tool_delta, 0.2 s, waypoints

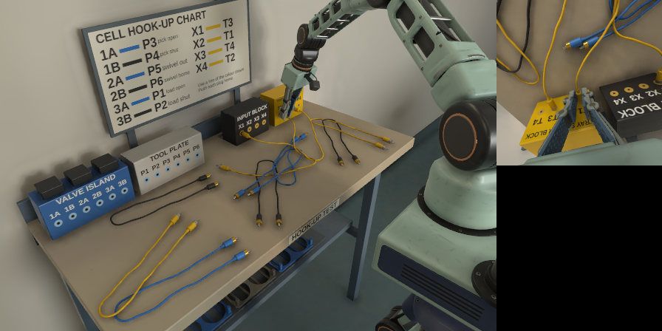R 107 564 1169, -23 95 21, -72 -1 -70, 13. Base. Camera 620, -2 55 83, 100 4 0

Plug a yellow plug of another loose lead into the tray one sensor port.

R487500503500497500488 B500500500
